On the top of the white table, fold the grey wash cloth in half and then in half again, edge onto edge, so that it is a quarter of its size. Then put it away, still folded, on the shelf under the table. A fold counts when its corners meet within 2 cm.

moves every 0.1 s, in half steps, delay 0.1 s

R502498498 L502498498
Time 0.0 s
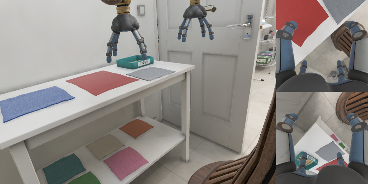C521 R582529538500600500427500432195t500390679i609500679m500609679r391500679e681470505 L484535468500600500573500568195t500610679i610500679m500390679r390500679e488471364

Re491510489
Re481526470
Re473534459 L500500498
R500498498e471532457
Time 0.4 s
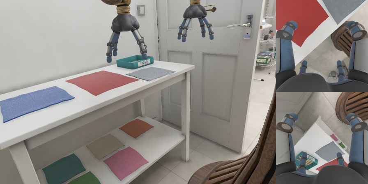C521 R582529539500600499427499432195t500390679i609500679m500609679r391500679e679473501 L484535468500600500573500568195t500610679i610500679m500390679r390500679e488471364

Re467530457
Re467530457
Re465528457
R502500498e465526457
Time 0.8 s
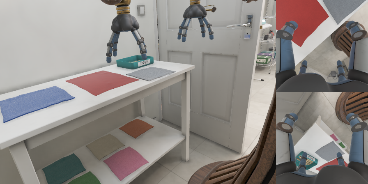C521 R582529539500600499427499432195t500390679i609500679m500609679r391500679e673479491 L484535468500600500573500568195t500610679i610500679m500390679r390500679e488471364

Re463524460
Re462524460
Re460520462
Re460518462
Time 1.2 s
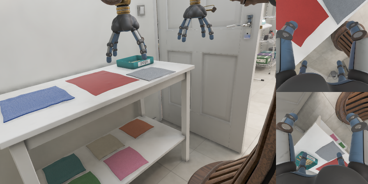C521 R582529539499600499427499432195t500390679i609500679m500609679r391500679e664486479 L484535468500600500573500568195t500610679i610500679m500390679r390500679e488471364

Re458516462
Re458516464
Re458514464
R502498496502502500500t500504500i496500500m500496500r504500500e463510470 L502498498500506500500t500495500i495500500m500505500r505500500
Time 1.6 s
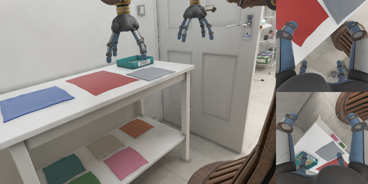C521 R582529539499600500427499432195t500390679i609500679m500609679r391500679e657489473 L484535468500600500573500568195t500610679i610500679m500390679r390500679e488471364

R500498496502508498500t500510500i490500500m500490500r510500500 L502498498500520500500t500490500i490500500m500510500r510500500
R498500496500512498500t500512500i488500500m500488500r512500500 L502498500500532500500t500488500i488500500m500512500r512500500
R496500496500512500500t500510500i489500500m500489500r511500500 L502498502500536500500t500491500i489500500m500511500r511500500
R493500495500512500500t500507500i489500500m500489500r511500500 L504496504500536500500t500493500i489500500m500511500r511500500e470476505
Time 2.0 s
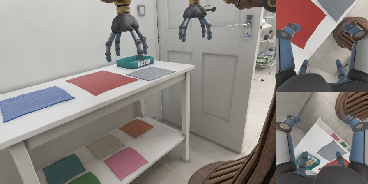C521 R581529538500600500422500437177t500401679i598500679m500598679r402500679e651490468 L484535468500600500584500554178t500599679i599500679m500401679r401500679e485469364

R491500495500514500500t500505500i489500500m500489500r511500500 L506496503502536500500t500495500i489500500m500511500r511500500
R487498493500512500500t500505500i489500500m500489500r511500500 L506496503500536500500t500495500i489500500m500511500r511500500
R485498494502512500500t500506500i489500500m500489500r511500500 L507496507500536500500t500494500i489500500m500511500r511500500
R483500494502514500500t500507500i489500500m500489500r511500500 L507494509500536500500t500492500i489500500m500511500r511500500e473476515
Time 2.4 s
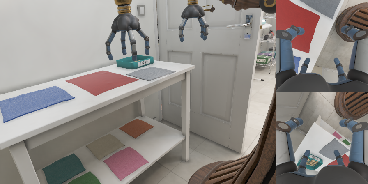C521 R578529538500600499417500445157t500409679i586500679m500586679r414500679e646491465 L485534469500600500596500528158t500591679i586500679m500414679r414500679e480464365

R481500492500514500500t500508500i489500500m500489500r511500500e429504455 L509494509500536500500t500492500i489500500m500511500r512500500e471476515
R481500488500512500500t500509500i489500500m500489500r511500500e414502445 L511496511500536498500t500491500i488500500m500512500r512500500e476478517
R478502482500512500500t500509500i489500500m500489500r511500500e422498450 L511496511500536498500t500491500i488500500m500512500r512500500
R477498488502514498500t500509500i488500500m500488500r512500500e432494463 L511494511502536500500t500491500i488500500m500512500r512500500
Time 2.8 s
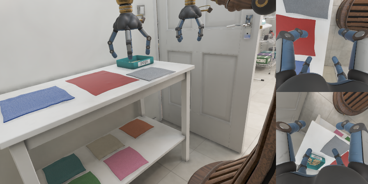C521 R573529536499600499411499455131t500420679i571500679m500571679r429500679e630491455 L487534472500600499600500496131t500580679i571500679m500429679r430500679e473458369

R472498487502512498500t500509500i488500500m500488500r512500500e443492472 L511492513502536500500t500491500i488500500m500512500r512500500
R473498489502512500500t500509500i488500500m500488500r512500500e449492475 L514492515500536500500t500491500i488500500m500512500r512500500
R473498489502514500500t500511500i488500500m500488500r512500500e447490474 L516494516500536500500t500489500i488500500m500512500r512500500
R472500487500514500500t500512500i487500500m500487500r513500500e449490477 L516494514500536500500t500488500i488500500m500512500r512500500
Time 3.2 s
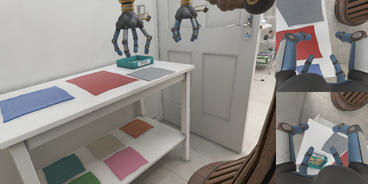C521 R567529534500600500407500463109t500430679i559500679m500559679r441500679e621490451 L489533475500600500596500471109t500570679i559500679m500441679r442500679e469454373

R470500487500512500500t500512500i487500500m500487500r513500500e458490482 L514492515500536500500t500488500i487500500m500513500r513500500
R470498487502512500500t500512500i487500500m500487500r513500500e462490486 L516494516500536498500t500487500i487500500m500513500r513500500
R470498487502512500500t500513500i487500500m500487500r513500500 L516494518500536500500t500487500i487500500m500513500r513500500
R470498485500512500500t500513500i492500500m500489500r508500500 L516494516500536500500t500487500i489500500m500507500r507500500
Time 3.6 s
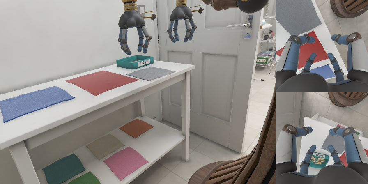C521 R559529531500600500404500473076t500447679i542500679m500542679r458500679e611488445 L492532480500600500582500442075t500552679i542500679m500458679r458500679e465449380

R472500487500514500500t500513499i494500499m500494499r506500499 L518494516500536500500t500487500i494500500m500506500r506500500
R470500485500514500500t500513499i496500499m500496499r504500499 L518494518500536500500t500487500i496500500m500504500r504500500
R470498485500512500500t500504498i492500497m500492497r508500497 L518494518500536500500t500496498i492500497m500509497r509500497
R470498485500512502500t500501500i499500500m500499500r501500500 L518494518502536500500t500498500i499500500m500502500r502500500e489476531
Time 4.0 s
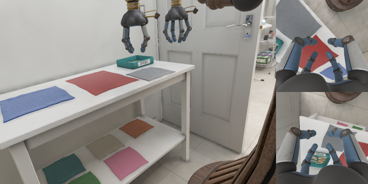C521 R553529529500600500402500482055t500461678i536500679m500536679r464500679e606486443 L495531483500600500565500424055t500538679i536500679m500464679r464500679e464446384

R472500487500512500500t500503501i499500501r501500501 L518494518502536500500t500497499i497500499m500503499r503500499
R472498485500512500500t500508498i492500497m500492497r508500497 L518494518500536500500t500489497i490500496m500511496r511500496
R474498487502514500500t500500501i500500501m500501501r500500501e470486485 L518494516500536500500t500498500i502500500m500499500r498500500
R474498485502514502500t500501500i501500500m500501500r499500500e470486483 L518494516500536500500t500500501i504500501
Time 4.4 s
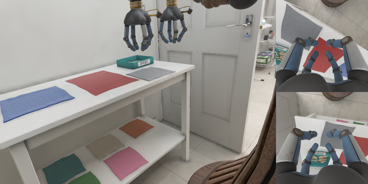C521 R546529526500600500400500492045t500466678i531500677m500530677r469500677e601484441 L499530487500600500541500409041t500532677i528500677m500472677r472500677e462441391

R478498484500512500500i505500502m500505502r495500502 L518494516500536500500
R480498486500512500500m500503501 L520496514500536498500
R483500488500512500500 L516496514500536500500m500498501r499500501
R485500488500512500500 L515498512500536500500e497478528
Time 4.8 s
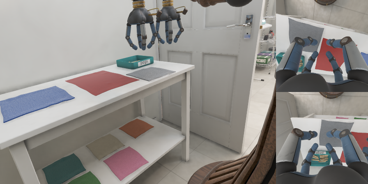C521 R540529522501600500400501503049t500465678i534500679m500534679r466500679e595481436 L502529491500600500510500400049t500535679i534500679m500466678r465500678e461436398

R487498489500512500500 L515498510500536500500
R491498491500512502500 L511498509500530500500
L507498505500514500500
hold
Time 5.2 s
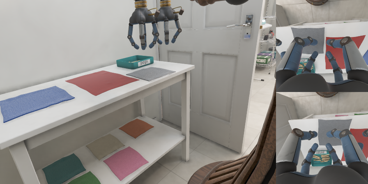C521 R537529521500600500401500511050t500465678i534500679m500534679r466500679e593480435 L504529493500600500489500401050t500535679i534500679m500465679r465500679e460433402

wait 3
L504498500
R506498497 L506496499
hold
hold
